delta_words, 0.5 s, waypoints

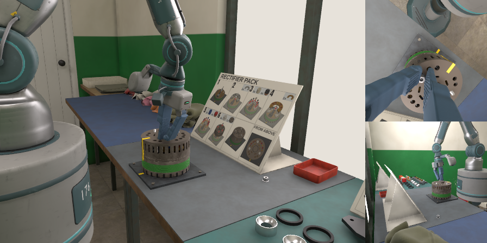R -52 265 788, -16 98 15, -72 -22 66, 10. Camera 399, 0 27 96, 100 0 0

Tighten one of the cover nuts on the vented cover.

R left 1 down 1 away 4 cw 20 close 1
